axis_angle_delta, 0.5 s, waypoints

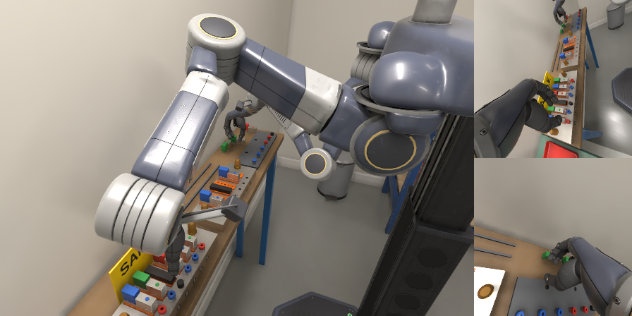R 503 -239 85, 0 0 -100, 95 -32 0, 27, tips 15 26 124, 24 68 125, 6 68 125, -10 40 66, -21 39 60. L 368 396 179, 0 0 -100, -57 82 0, 27, tips 15 -26 124, 24 -67 125, 6 -67 125, -10 -40 66, -21 -39 59. Base. Camera 156 661 581, 30 -80 -52, -93 -36 2

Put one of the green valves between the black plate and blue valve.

right position: 1.7 -11.5 -1.2; rotation: -0.01 0.00 1.00 25.8; gripper: 2.7; thumb: 0.0 0.0 0.0; index: 0.0 0.0 0.0; middle: 0.0 0.0 0.0; ring: 0.0 0.0 0.0; little: 0.0 0.0 0.0
left position: 0.0 -0.1 0.0; rotation: 0.99 0.16 -0.05 0.1; gripper: 2.7; thumb: 0.0 0.0 0.0; ring: 0.0 0.0 -0.1; little: 0.0 0.0 0.0
base: 0.0 0.0 0.0
